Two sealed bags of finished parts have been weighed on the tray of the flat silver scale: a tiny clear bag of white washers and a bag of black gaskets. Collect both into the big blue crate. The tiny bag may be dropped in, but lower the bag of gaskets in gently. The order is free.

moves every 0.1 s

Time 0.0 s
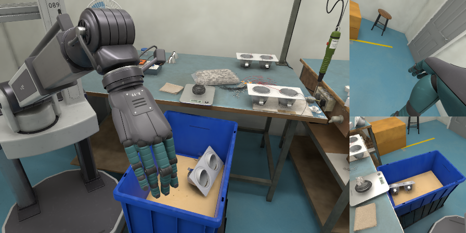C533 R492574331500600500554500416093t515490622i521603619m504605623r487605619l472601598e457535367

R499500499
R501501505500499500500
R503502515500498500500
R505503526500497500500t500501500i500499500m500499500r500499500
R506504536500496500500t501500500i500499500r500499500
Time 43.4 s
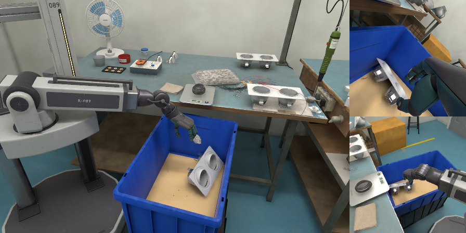C533 R515676484500600500600500491042t515519622i521576623m504576623r487577619l472579607e463620476

hold
hold
hold
Rm501503500
hold
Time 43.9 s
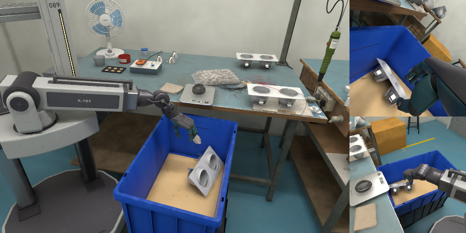C533 R515676484500600500600500491042t515519622i521576623m504576623r487577619l472579607e463620476

Ri499497499
hold
hold
hold
hold
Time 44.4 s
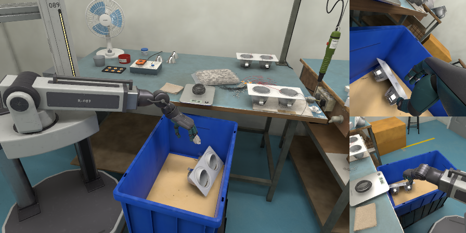C533 R515676484500600500600500491041t515519622i521576623m504576622r487577619l472579607e463620476

Rm501504501
hold
hold
hold
hold
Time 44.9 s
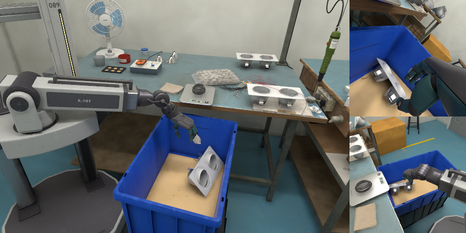C533 R515676484500600500600500491042t515519622i521576623m504576623r487577619l472579607e463620476

Ri499498501
hold
hold
Ri498495500
Ri498494499
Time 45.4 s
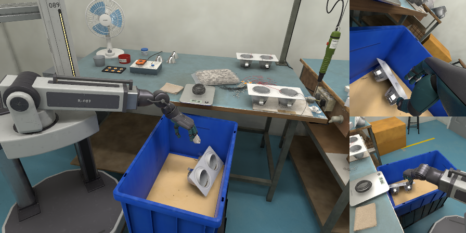C533 R515676484500600500600500491043t515519622i521578624m504576623r487577619l472579607e463620476

hold
hold
Ri498494499
Rm500505501
hold
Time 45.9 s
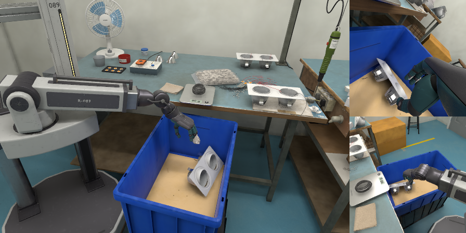C533 R515676484500600500600500491042t515519622i521577623m504574623r487577619l472579607e463620476

Ri498493499m501506501
hold
Rm501507501
hold
hold
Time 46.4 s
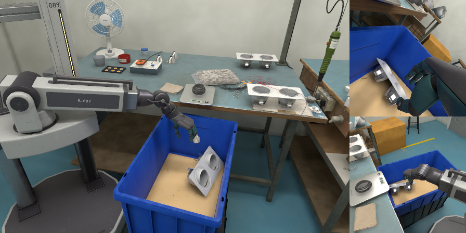C533 R515676484500600500600500491041t515519622i521577623m503575623r487577619l472579607e463620476

Rm502507501
Ri499494500m502507501
hold
hold
Ri498493500m501507501
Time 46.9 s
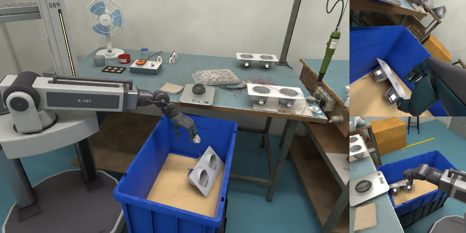C533 R515676484500600500600500491042t515519622i521576623m504576623r487577619l472579607e463620476

hold
hold
Ri498491499
hold
Ri498490499
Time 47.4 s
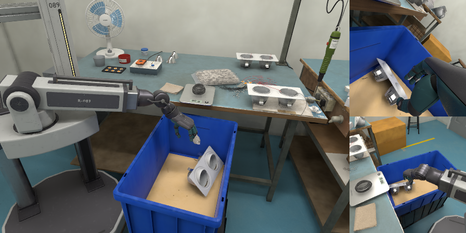C533 R515676484500600500600500491042t515519622i522578623m504575623r487577619l472579607e463620476

hold
Ri497490499m501509502
hold
Ri497489498m501511502
Rm501512501
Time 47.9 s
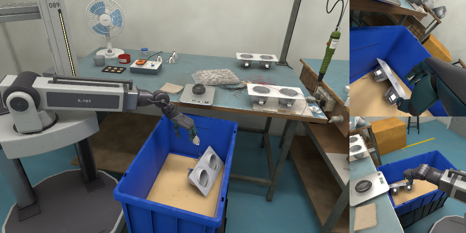C533 R515676484500600500600500491041t515519622i522578623m504573623r487577619l472579607e463620476

Ri497488498m501513501
hold
Ri497487499m502514502
Rm502515502
Ri497485498m502516502
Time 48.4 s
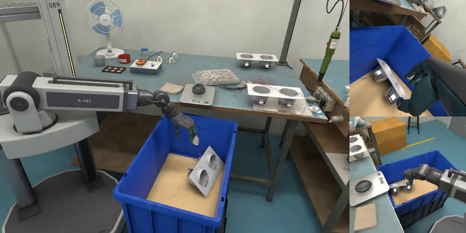C533 R515676484500600500600500491042t515519622i521581623m504572622r487577619l472579607e463620476

Ri497482498m501517502
Ri497481498m501518502
Ri497480498m501519502
Ri497479497m501521502
Ri497477497m501522502
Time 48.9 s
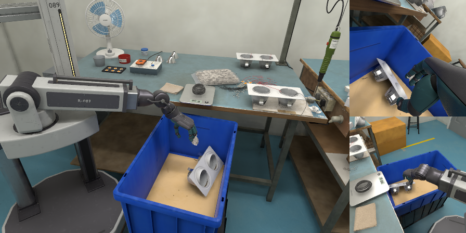C533 R515676484500600500600500491042t515519622i522582623m504571621r487577619l472579607e463620476

Ri497476497m501523503
Ri497475497m502525503
Ri497474496m502526503
Ri497472496m502527502
Ri497471495m502527502
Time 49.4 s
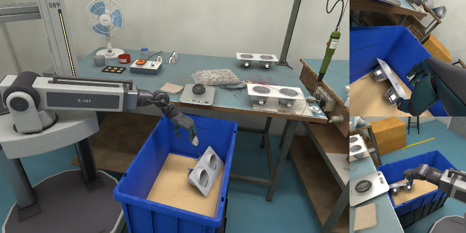C533 R515676484500600500600500491042t515519622i522583623m504571622r487577619l472579607e463620476

Ri497469495m502529502
Ri497468494m502530502
Ri498467493m502531501
Ri497466493m502532501
Ri497466493m503533501
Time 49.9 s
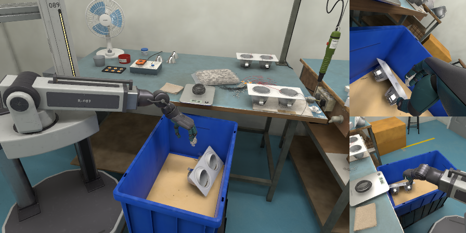C533 R515676484500600500600500491042t515519622i523580623m503572622r487577619l472579607e463620476

Ri497467492m504533500
hold
Ri500497499m499487501
Ri500507503m497476501
Ri500513505m498477500
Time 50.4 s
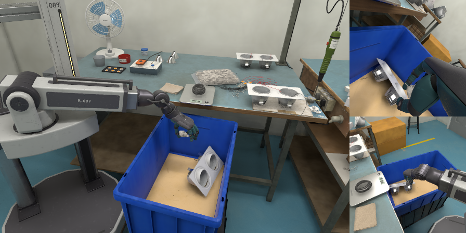C533 R515675484500600500600500491036t515519622i519550617m505590624r487577619l472579607e463620476

Ri501517505m499487499
Ri501519504m500494499
Ri502516503
Ri501511501
Ri501508501
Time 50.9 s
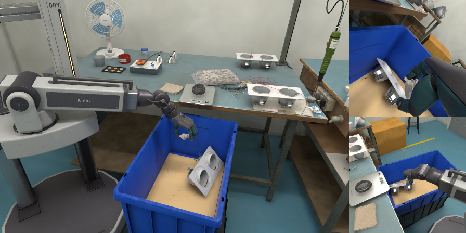C533 R515676484500600500600500491041t515519622i521574623m504578623r487577619l472579607e463620476

Ri500506500
Rm500498500
hold
Ri500500499m500498500
hold
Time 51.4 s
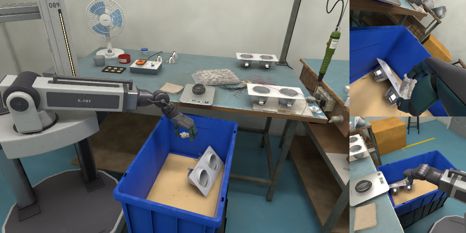C533 R515676484500600500600500491044t515519622i521579623m504576623r487577619l472579607e463620476

Ri500499500
Ri500498500m500499499
Rm500500499
Ri500498500m500501500
hold
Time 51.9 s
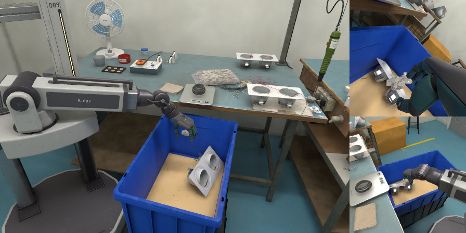C533 R515676484500600500600500491042t515519622i522578623m504574622r487577619l472579607e463620476

Ri499497500
Ri499496500m500503501
Ri499495500m500504501
Ri499494500m500505501
Ri499495500m500505501
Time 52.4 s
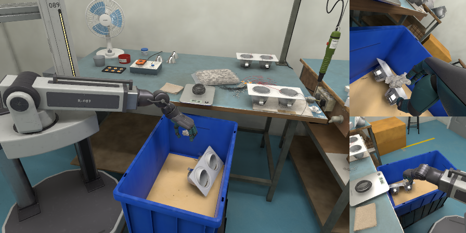C533 R515676484500600500600500491041t515519622i521577623m504575623r487577619l472579607e463620476

hold
Ri499496500m500504501
hold
R499500496t500498500i499499500m501505500r500502500l500502500
R499502487500501500500t500497500i499501500m502504499r500503500l500503499
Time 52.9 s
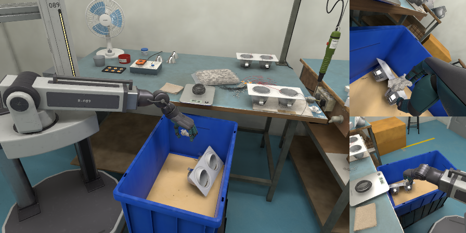C533 R514676484500600500600500491043t515519622i521576623m503579624r487577619l472579607e463620476

R500504476500502500500t500499500i499499500m502502499r500501500l500501500
R499505467500503500500t500496500i499503500m502502499r500503500l500503499
R498507460500504500500t500498499m501498499r500501500l500501500
R498508454500505500500t500495499i500509499m501500499r500505500l500504499
R499509450500505500500t500499500i501507499m500495499r500501500l500501500
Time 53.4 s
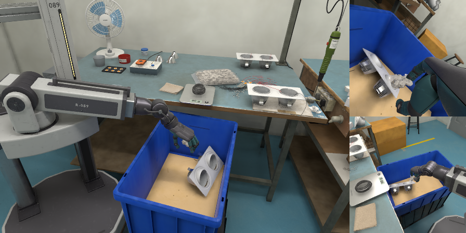C533 R514679465500600500599500485051t515515622i519575623m505587623r487581619l472582606e461623462

R499509449500505500500t500496500i501512499m499497499r500504500l500503499
R499509449500505500500t500496501i502515500r500504500l500503499
R498509449499505500500t500493500i503519499m498497499r500507500l500506498
R500510450499505500500t500491500i505521498m497498500r500509500l500508497
R504512451499505500500t500490500i507526495m496499501r500509500l500508497
